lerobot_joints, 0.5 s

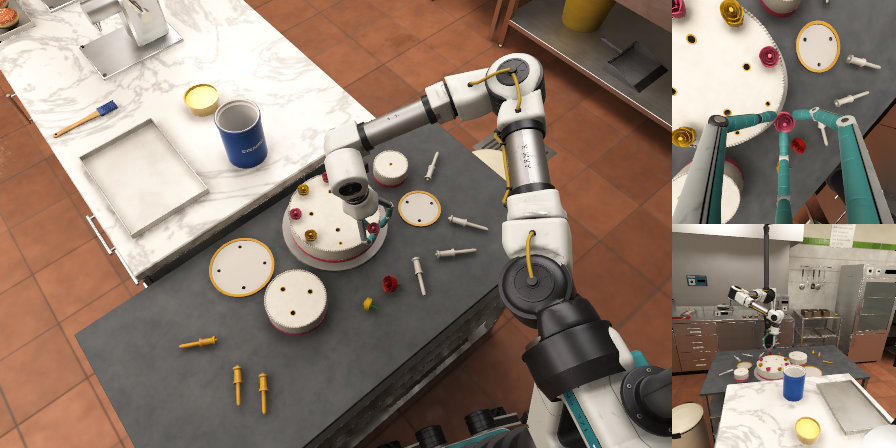R joints 64 116 -86 109 -91 81 50, 158 -593 129, -24 -6 -97, -55 83 9, 28, tips 0 -20 199, 19 10 199, -17 10 199. Torso joints 442. Base. Camera 398 22 1258, -12 -50 -86, -96 28 -3
{"j1.pos": 63.8, "j2.pos": 115.6, "j3.pos": -86.0, "j4.pos": 109.2, "j5.pos": -91.1, "j6.pos": 80.9, "j7.pos": 50.5, "grip.pos": 16, "thumb_x.pos": 0.0, "thumb_y.pos": -19.7, "thumb_z.pos": 199.2, "index_x.pos": 18.5, "index_y.pos": 10.1, "index_z.pos": 199.3, "middle_x.pos": -17.3, "middle_y.pos": 9.8, "middle_z.pos": 199.0, "t1.pos": 441.7, "forward.pos": 0.0, "left.pos": 0.0, "turn_left.pos": 0.0}

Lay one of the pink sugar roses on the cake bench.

{"j1.pos": 55.7, "j2.pos": 111.3, "j3.pos": -92.8, "j4.pos": 113.3, "j5.pos": -101.9, "j6.pos": 86.1, "j7.pos": 50.9, "grip.pos": 7, "thumb_x.pos": 0.0, "thumb_y.pos": -16.3, "thumb_z.pos": 198.3, "index_x.pos": 14.8, "index_y.pos": 7.1, "index_z.pos": 198.1, "middle_x.pos": -15.4, "middle_y.pos": 7.8, "middle_z.pos": 198.0, "t1.pos": 441.5, "forward.pos": 0.2, "left.pos": 0.0, "turn_left.pos": 0.0}
